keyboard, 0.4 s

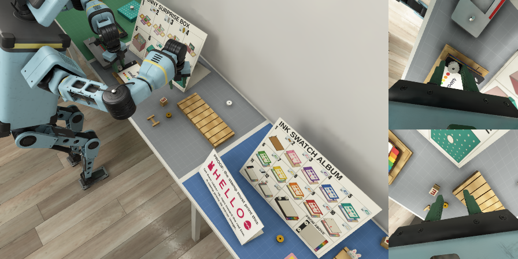R -70 1056 900, 0 100 0, 99 0 13, 46. L -363 1118 1068, 0 100 0, 55 0 84, 37. Base. Camera 1168, 0 84 54, 100 0 0

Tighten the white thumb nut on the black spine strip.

L> w1 q47
